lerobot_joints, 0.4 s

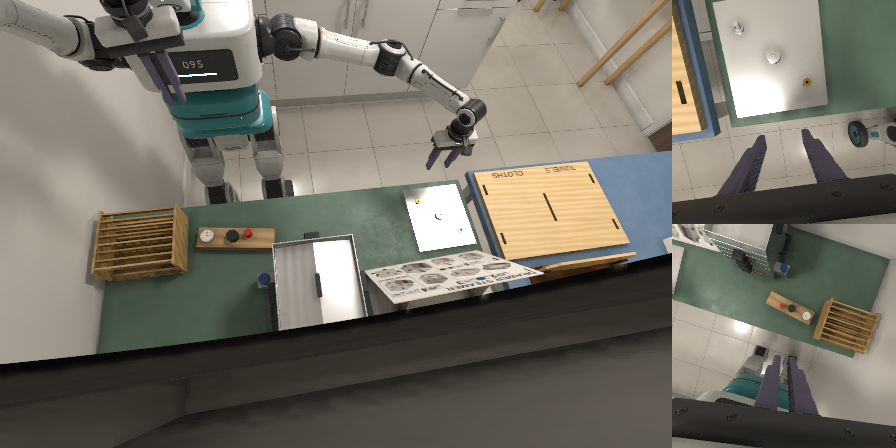R joints 145 17 -91 93 -40 99 -108, 302 -20 501, 8 4 -100, 15 -99 -3, 12. L joints 9 77 3 56 73 -93 -34, 319 728 121, 0 0 -100, -1 -100 0, 58. Torso joints 370. Base. Camera 867 191 1056, -37 14 -92, 17 98 8
{"right_j1.pos": 145.1, "right_j2.pos": 17.5, "right_j3.pos": -90.7, "right_j4.pos": 92.6, "right_j5.pos": -40.3, "right_j6.pos": 98.6, "right_j7.pos": -108.5, "right_grip.pos": 9, "left_j1.pos": 9.0, "left_j2.pos": 77.3, "left_j3.pos": 3.0, "left_j4.pos": 55.8, "left_j5.pos": 72.8, "left_j6.pos": -92.7, "left_j7.pos": -34.3, "left_grip.pos": 45, "t1.pos": 369.7, "forward.pos": 0.0, "left.pos": 0.0, "turn_left.pos": 0.0}

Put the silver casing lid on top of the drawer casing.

{"right_j1.pos": 145.0, "right_j2.pos": 17.5, "right_j3.pos": -90.7, "right_j4.pos": 92.5, "right_j5.pos": -40.4, "right_j6.pos": 98.6, "right_j7.pos": -108.6, "right_grip.pos": 9, "left_j1.pos": 9.8, "left_j2.pos": 77.2, "left_j3.pos": 2.4, "left_j4.pos": 55.6, "left_j5.pos": 72.5, "left_j6.pos": -92.8, "left_j7.pos": -34.3, "left_grip.pos": 45, "t1.pos": 369.7, "forward.pos": 48.4, "left.pos": 0.0, "turn_left.pos": 0.1}
